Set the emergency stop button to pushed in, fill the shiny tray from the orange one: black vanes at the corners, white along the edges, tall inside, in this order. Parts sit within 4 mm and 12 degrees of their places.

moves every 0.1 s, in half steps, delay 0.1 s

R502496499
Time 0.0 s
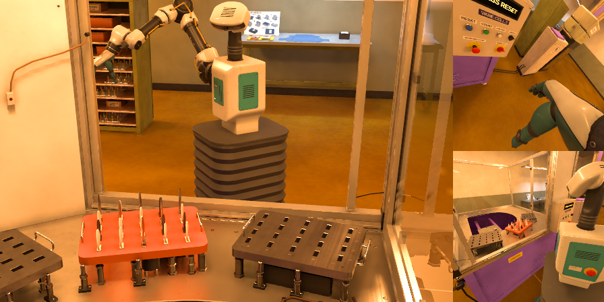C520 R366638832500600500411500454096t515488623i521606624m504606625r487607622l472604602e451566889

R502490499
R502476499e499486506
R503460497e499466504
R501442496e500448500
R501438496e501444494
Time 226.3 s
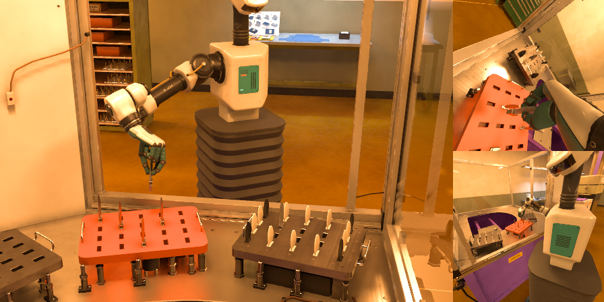C520 R448657627495595470599500484001t515536624i524552625m506554625r490542557l478541551e420639715

R625496478498514500500
R625496478498514500500
R627496480498514500500
R627496480498514500500
R625496480498514500500
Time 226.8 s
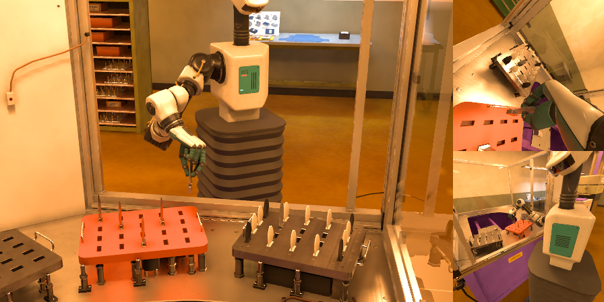C520 R479657621493595471596498472001t515536624i524552625m506554625r490543556l478542550e448654703

R625496480498516500500
R623496479498514500500
R625496480498514500500
R623496479498514500500
R625496480498514500500
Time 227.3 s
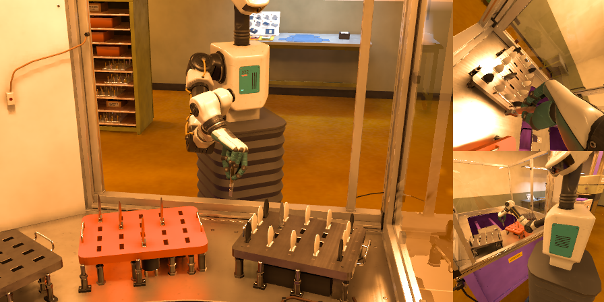C520 R509657615491595472592497461001t515536624i524552625m506554625r490543556l478542550e483657699

R623496479498514500500
R623496479498514500500
R625498480498516500500
R623502479498514500500
R608524482498512500500
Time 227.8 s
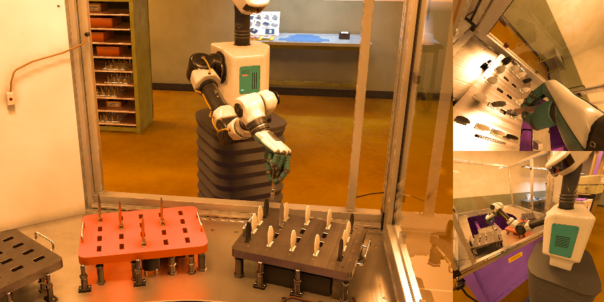C520 R540657610488595473586497450001t515536624i524552625m506554625r490543556l478542550e509647701

R586552485496510499500
R551580492498508500500
R523592498
R504584501
R500564502
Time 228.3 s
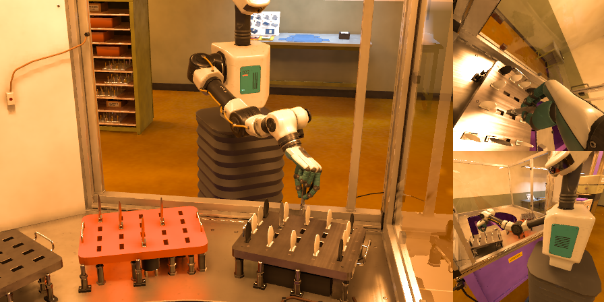C520 R558670607485595474582497443001t515536624i524552625m506554625r490543556l478542550e519643704

R500534502
hold
R501498502
R499498504498500500500
hold
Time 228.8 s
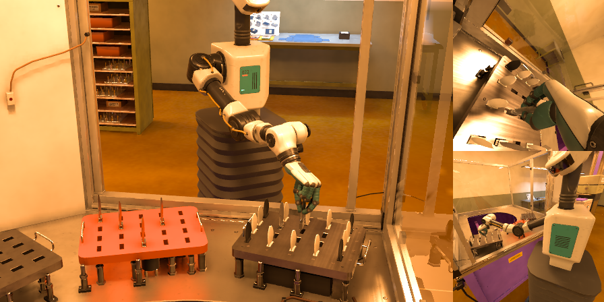C520 R558679606486595473582496443001t515536624i524552625m506554625r490543556l478542550e518646705

hold
R501494502
R504496501500504498500
R504500499501508496500
R505506497501510496500
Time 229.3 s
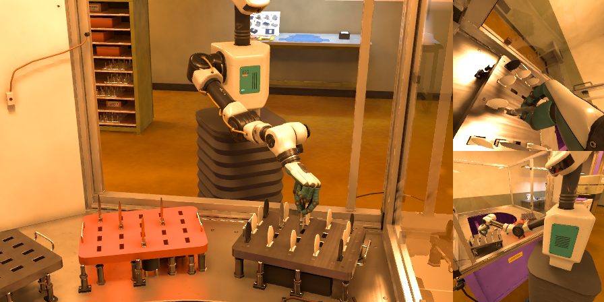C520 R558680606486595473581495442001t515536624i524552625m506554625r490543556l478542550e518646705

R503508497
R502510499
R500508498
R500508500
R500504502
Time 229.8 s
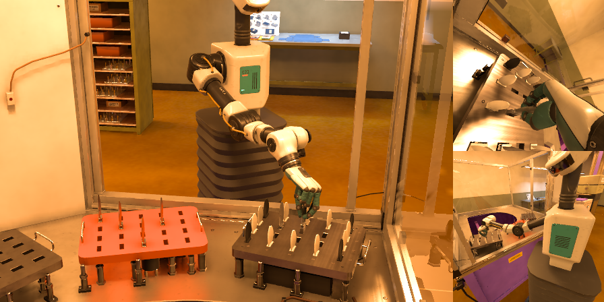C520 R559683605487596474579494439001t515536624i524552625m506554625r490543556l478542550e518645704

R501502502
R501500502
hold
hold
R501506504
R501516504t503513496r500501500
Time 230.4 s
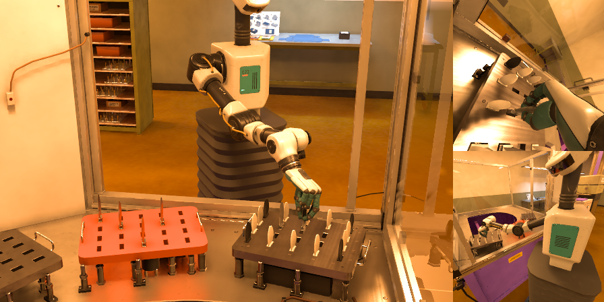C520 R559684605487596474579494439001t515536624i524552625m506554625r490543556l478542550e518645704

R501518504
R501510502
R501504504
hold
hold
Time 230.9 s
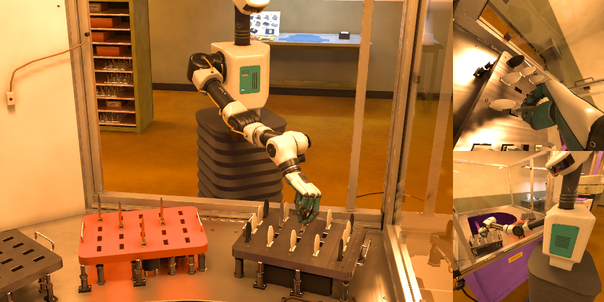C520 R559687605487596474579494439001t515536624i524552625m506554625r490543556l478542550e518646705

hold
R501500502t501506498i499497499m500497499
R504496501t501500500i500501500m500499500
R504494501500500500500t500498500i500502500m500502500
R504490501t500496500i500504500m500504500
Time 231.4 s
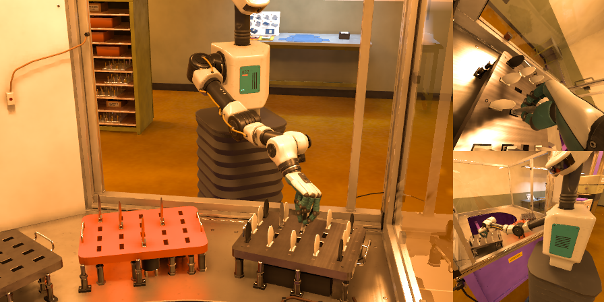C520 R559687605487596474579494439003t515535624i524552626m507554625r490543556l478542550e518646704

R503476503t500490500i500514500m500512500r500499502l500499501
R503456503t500489500i500514500m500512500r500498505l501498505
R501424504t500494500r500499504l500498504
R501404504t500499500m500503500r500497504l501498504
R501410504r500498504l500499504
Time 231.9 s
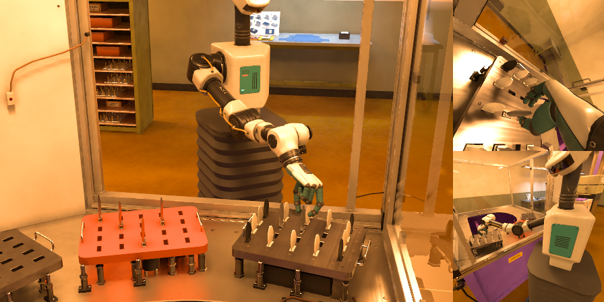C520 R559677604487596474579494439027t515525624i524567625m507567625r490542560l478540554e519644704

R501436504
R501466504l500501503
Rr500500502l501500502
R501496502
hold
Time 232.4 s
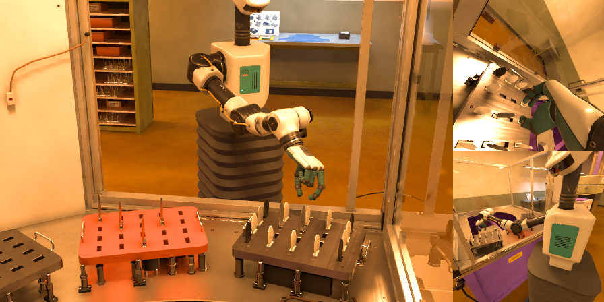C520 R559666605487596474579494439027t515526624i524567625m507567625r490540565l479539559e520640702

Rr500501501
B501499496
B504495484
B509490467
B513486451
B516483440
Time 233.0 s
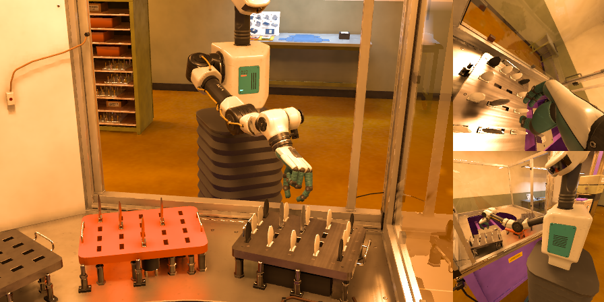C520 R546666600485595474575494434027t515526624i524567625m507567625r490540566l479539559e515639700

B518481433
B518480432
B516482438
B513485449
B509490463
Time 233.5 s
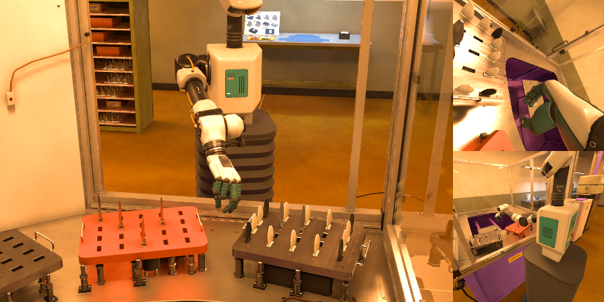C520 R495667586480596479558494419027t515526624i524567625m507567625r490540566l479539559e489640692

B505495480
hold
hold
hold
hold
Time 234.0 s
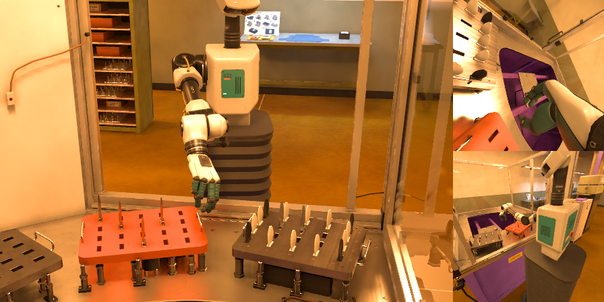C520 R485666586479596480554494416027t515526624i524567625m507567625r490540566l479539559e481640691

hold
hold
hold
hold
hold
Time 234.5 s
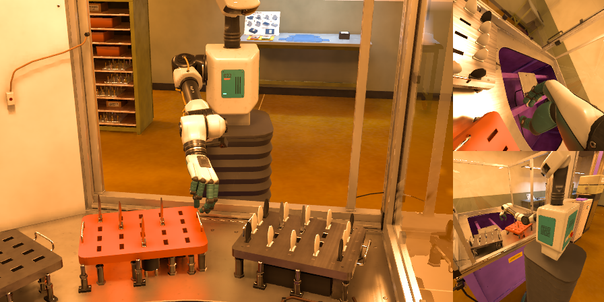C520 R484666585479596480554494416027t515526624i524567625m507567625r490540566l479539559e481640691

hold
R485496511500494500500
R464498520500488500500
R433500535500480502500
R412502546501472502500
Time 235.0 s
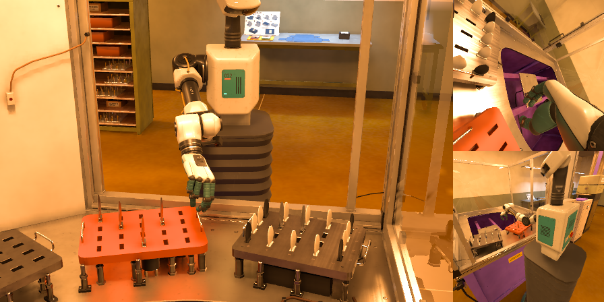C520 R480666587480596479558494419027t515526624i524567625m507567625r490540566l479539559e479642691

R398500553501468502500
R396500554501466502500
R398500555501466502500
R398500553502466500500
R396500552502466500500
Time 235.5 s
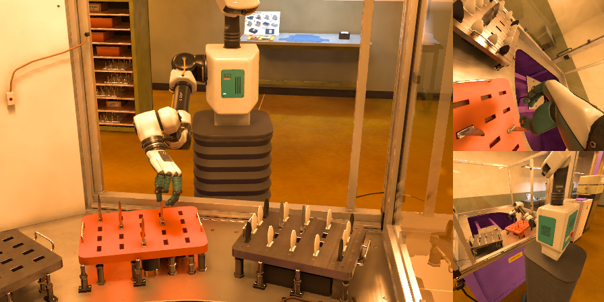C520 R456667599484595474578496437027t515526624i524567625m507567625r490540566l479539559e460652695

R394502554501466502500
R394500554501466502500
R396500554504466501500
R396500554504466501500
R396500554501466502500
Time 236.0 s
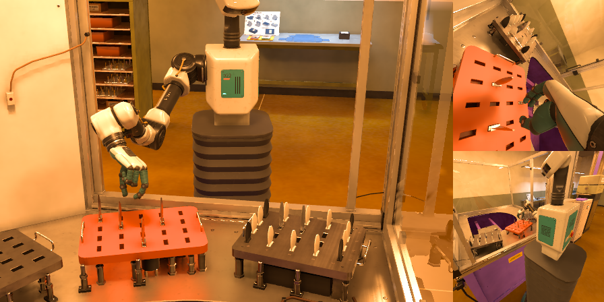C520 R430668612490595472592498462027t515526624i524567625m507567625r490540566l479539559e435652701

R398500553501466502500
R403500550501468502500
R422498540502474500500
R447498530500482500500
R475496516
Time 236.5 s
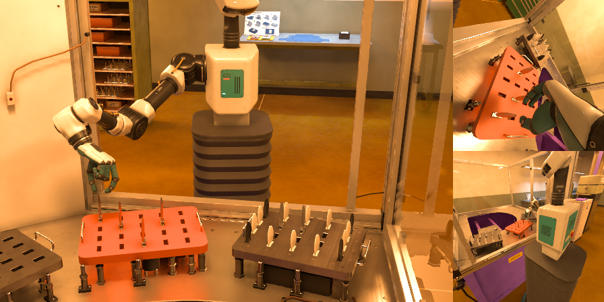C520 R407669622497595470599499487027t515526624i524567625m507567625r490540566l479539559e419644705

hold
hold
R503496503
hold
R501506502t500504500i500495500m500496500
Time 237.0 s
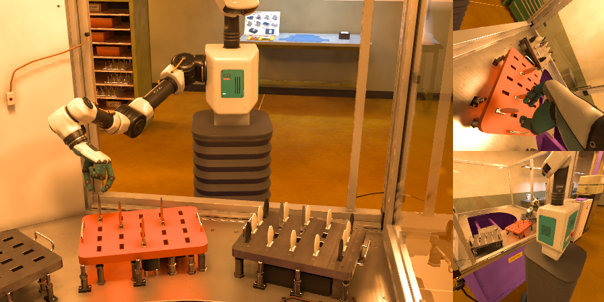C520 R405669624497595470599500489027t515526624i524567625m507567625r490540566l479539559e417642705

R501524502
R503552503t500504500i500495500m500495500
R503578503t500504500i500495500m500495500
R503582503i500495500m500495500
R503562503t500503500i500494500m500495500
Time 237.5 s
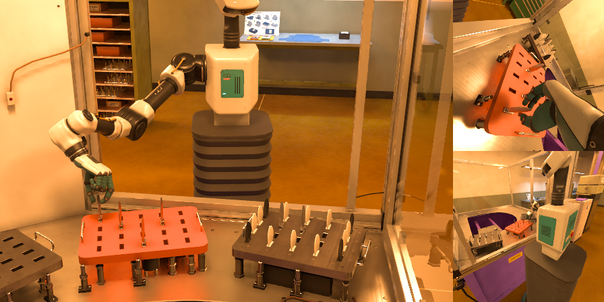C520 R405681623497595470599499489015t515531624i524561626m507561625r490540566l479539559e418645706

R503534503500500502500t500504500i500494500m500495500
R503512505t500504500i500494500m500495500
Rt500504500i500494500m500495500
Rt500504500m500499500
Rt500504499i499497499m500498499
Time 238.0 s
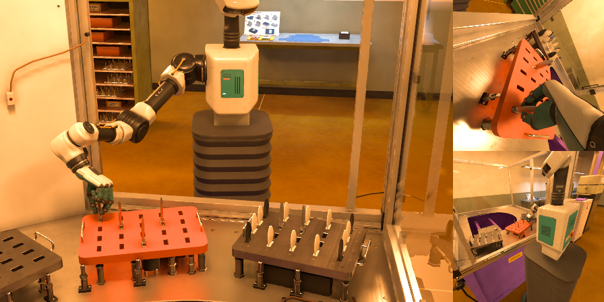C520 R405688623497595470599500489004t515535625i525553626m507555626r490540566l479539559e419647706

R501496502t501510496i498496497m499496497r500500497l500500498
Rt502514494i498494496m499494496
Rt502514495i498494497m499494497l501500497
Ri498492498m500494498r500500497
Rl501501497
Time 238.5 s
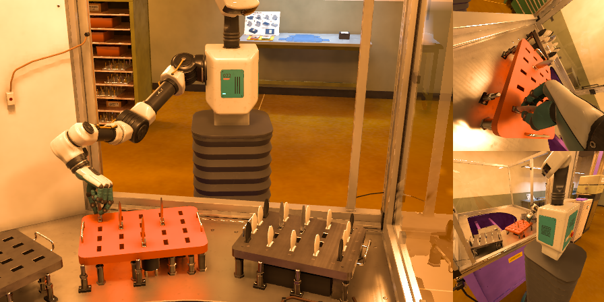C520 R405688623497595470599500489002t515537623i524553625m506554625r490540563l479539557e419647706

R503492505t501512496i498491497m500493497r500500497
R501488504
R501476502t501513496i498493497m499494497r499500497l500500498
R501462502
R503438503
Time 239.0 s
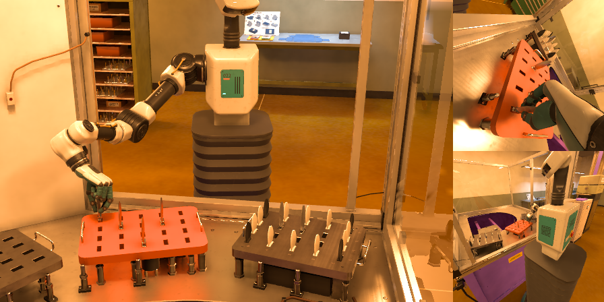C520 R405686623497595470599500489002t515536624i524552626m507554625r490540559l479540554e419647706

R503412505r500501498l500501498
R503392503
R503384503
R503398503
R503422503r500502499l500501499
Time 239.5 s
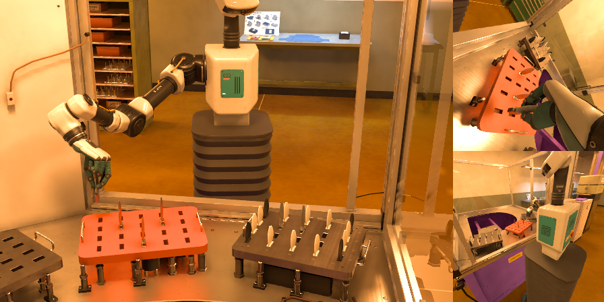C520 R405664623496595470599500489002t515536624i524552626m506554625r490541557l479541551e417641704

R503454503
R503476503
hold
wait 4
R503494505
hold
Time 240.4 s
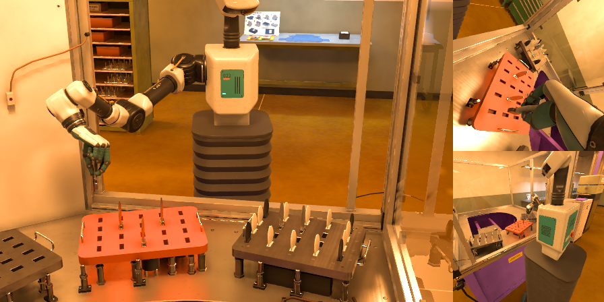C520 R405656623497595470599500489002t515536624i524552626m506554625r490543556l478542551e417636702

hold
hold
B500500503
B500501512
B501502526
B501504539
